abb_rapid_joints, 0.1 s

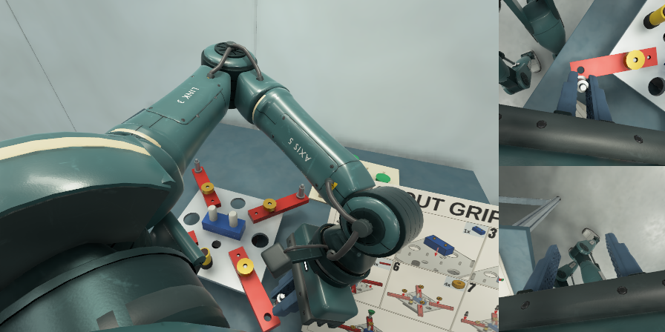R joints 98 97 -95 124 -89 93 -110, 309 -421 167, 0 0 -100, -68 -73 0, 60. L joints 95 35 -104 135 -73 91 -120, 217 149 134, -33 24 -91, 61 79 0, 12. Torso joints 407. Base. Head 50 40. Camera 84 65 525, 49 59 -64, 76 -64 0
T_ROB_R: MoveAbsJ [98.2,96.9,-94.9,123.9,-89.3,93.1,-110.1], vmax, fine, tool0;
T_ROB_R: g_MoveTo 60.4;
T_ROB_L: MoveAbsJ [95.0,35.3,-103.7,134.8,-73.4,91.0,-119.7], vmax, fine, tool0;
T_ROB_L: g_MoveTo 12.5;
Set_torso [407.1];
Set_base [0.0,0.0,0.0];
Set_head [49.9,40.0];

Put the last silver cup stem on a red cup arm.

T_ROB_R: MoveAbsJ [98.2,96.9,-94.9,124.0,-89.2,93.1,-110.1], vmax, fine, tool0;
T_ROB_L: MoveAbsJ [94.1,34.9,-104.3,134.6,-74.8,90.5,-119.5], vmax, fine, tool0;
T_ROB_L: g_MoveTo 0.0;
Set_base [-0.1,0.1,0.0];
